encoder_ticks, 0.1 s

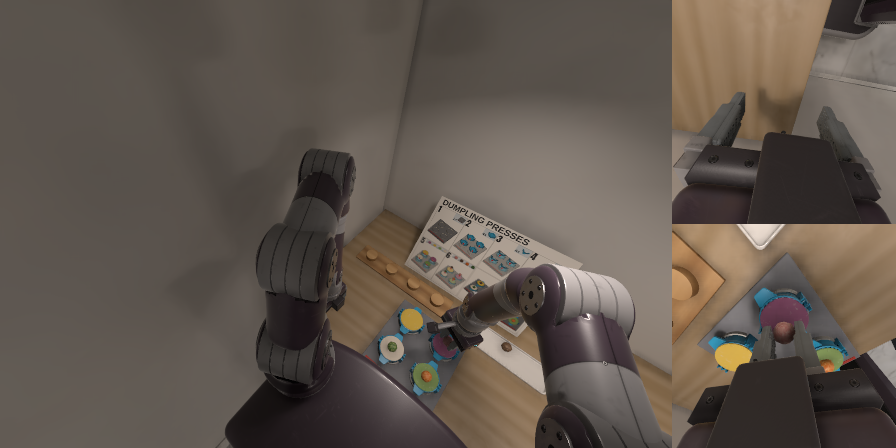R joints -23 38 37 89 0 16 56, 396 -42 93, 0 0 -100, -53 -85 0, 27. L joints 27 24 48 121 0 -12 -119, 240 280 103, 0 0 -100, -100 3 0, 94. Torso joints 812. Base. Camera 1 52 885, 50 42 -76, 65 -76 0
1781,2478,2471,3063,2046,2230,2680,27,2354,2316,2592,3424,2046,1909,698,94,812,0,0,2048

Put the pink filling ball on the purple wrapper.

1782,2507,2477,3044,2046,2212,2679,25,2354,2316,2593,3424,2045,1909,698,94,812,0,0,2048
